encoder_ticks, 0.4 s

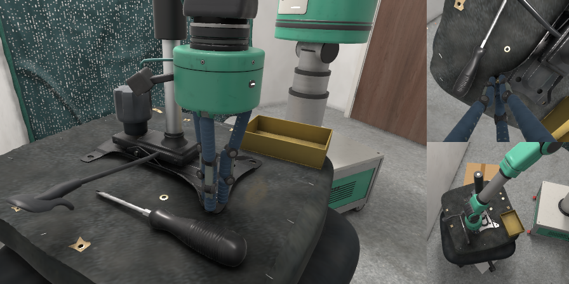R joints -38 65 25 52 0 38 -158, 717 537 602, 0 0 -100, 28 -96 0, 11. Torso joints 155. Camera 859 807 829, -41 -81 -43, -90 44 3
1615,2790,2333,2639,2047,2480,248,11,155

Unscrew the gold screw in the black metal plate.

1615,2790,2333,2638,2045,2480,149,26,155
